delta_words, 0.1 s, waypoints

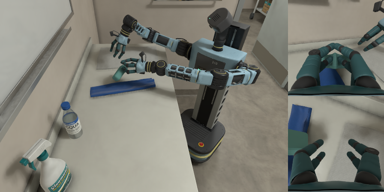R -185 629 1139, -46 86 -20, -40 0 92, 59, tips 19 -38 131, 19 38 131, -19 38 131, -19 -38 131. L -113 605 965, -97 6 25, 25 0 97, 0, tips 19 2 131, 19 -8 133, -19 -15 128, -19 10 128. Camera 1657, 0 66 75, 100 -1 0

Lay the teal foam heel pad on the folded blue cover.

R right 0 tipaway 0 open 1i500500500m500500500r500500500 L right 30 down 32 near 18 tipnear 1 cw 6 tipright 3t500477484i500537474m500523488r500478488
